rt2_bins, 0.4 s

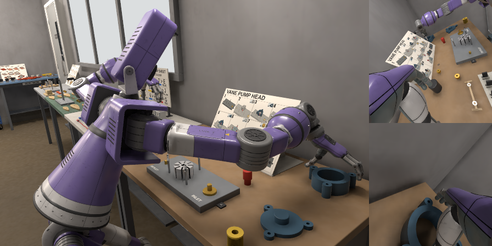R 645 -421 49, 0 0 -100, 43 -90 -1, 96, tips 15 -31 111, 21 125 111, 4 125 113, -13 126 109. L 336 368 230, 0 1 -100, -49 87 1, 84, tips 15 3 124, 23 -97 126, 6 -96 126, -10 -41 66. Base. Camera -171 -918 517, 45 84 -30, 87 -49 -7

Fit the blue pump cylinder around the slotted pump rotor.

0 128 128 115 128 128 128 0 128 128 128 128 128 128 128 128 128 128 128 128 128 128 128 128 128 128 31 128 128 128 128 128 128 128 128 128 128 128 128 128 128 128
